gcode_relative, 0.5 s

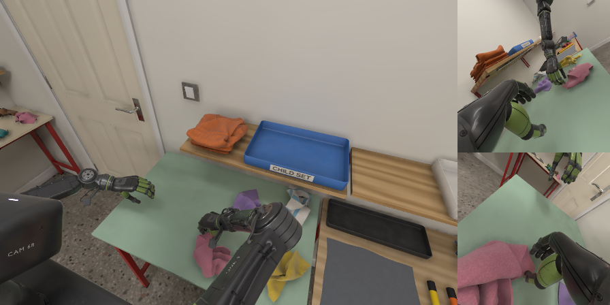R 466 -52 42, 1 3 -100, 19 98 4, 36, tips 15 21 124, 21 72 126, 4 72 125, -12 73 122, -28 75 109. L 453 234 158, 21 -45 -87, -36 79 -50, 60, tips 15 -9 124, 21 -84 125, 4 -84 125, -12 -85 121, -27 -87 109. Base. Camera 65 -306 923, 69 28 -67, 38 -92 0

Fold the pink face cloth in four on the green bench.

T1 G91 G1 X2.4 Y1.7 Z-21.4 A0.0 B0.0 C0.0 S36.1
T2 G91 G1 X0.0 Y0.0 Z0.0 A0.0 B0.0 C0.0 S60.0
